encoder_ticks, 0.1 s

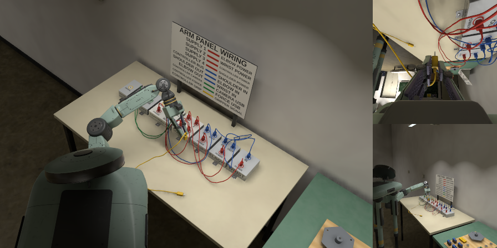R joints -11 98 71 74 -139 -98 -109, 610 -355 189, -60 -40 -69, 54 -84 2, 15. Torso joints 606. Base. Camera -584 -232 1586, 66 -7 -74, -5 -100 6
1927,3158,2856,2885,471,930,811,15,606,0,0,2048

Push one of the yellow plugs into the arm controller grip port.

1988,3144,2856,2862,472,967,779,0,606,0,0,2048
